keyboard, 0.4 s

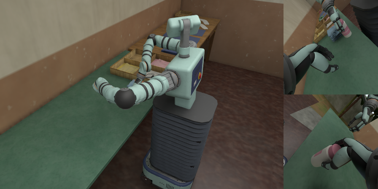R -19 874 1174, 0 100 0, -69 0 -73, 46, tips 13 12 104, 18 71 105, 3 70 105. L -182 819 1026, 0 100 0, -18 0 -98, 25, tips 13 -21 104, 17 -58 105, 4 -58 105. Base. Camera 1016, 1 60 80, 100 -2 0

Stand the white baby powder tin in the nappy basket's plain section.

R> a1 r41 w3 x15 L> x1
